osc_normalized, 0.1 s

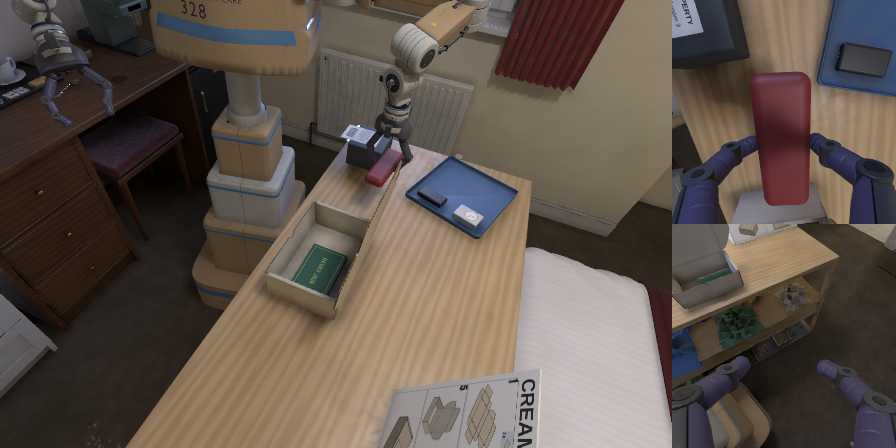R 406 -189 270, 49 50 -71, 68 -73 -4, 67, tips 0 -42 146, 0 41 146. L 213 459 122, 0 1 -100, 36 93 1, 46, tips 0 31 146, 0 -31 146. Base. Camera 1022 420 736, -68 -6 -73, -17 98 7

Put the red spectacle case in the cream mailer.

[0.000, 0.000, 0.000, 0.000, 0.000, 0.000, -0.07, 0.000, 0.000, 0.000, 0.000, 0.000, 0.000, 0.113, -0.085, 0.002, 0.004, 0.000, 0.032, 0.50, 0.000, 0.000, 0.000, 0.000, 0.000, 0.000, 0.000, 0.000, 0.000]
